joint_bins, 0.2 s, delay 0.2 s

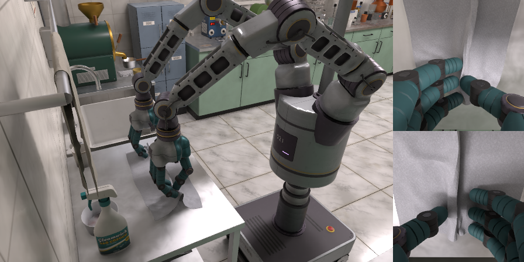R joints -4 54 -22 85 -4 39 -6, 758 -303 889, 0 0 -100, 100 0 0, 36, tips 0 -34 232, 37 32 234, 0 30 234, -37 32 234. L joints -8 56 1 83 -29 48 30, 772 64 941, 0 0 -100, -100 -1 0, 0, tips 0 17 231, 37 -5 233, 0 -11 235, -37 -3 232. Torso joints 176. Camera 1034 856 1695, -36 -78 -52, -91 42 0

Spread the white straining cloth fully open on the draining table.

128 128 128 128 128 128 128 31 128 130 128 128 127 128 128 126 128 128 126 128 128 128 128 128 128 128 128 0 128 128 128 128 128 128 128 128 128 128 128 128 128
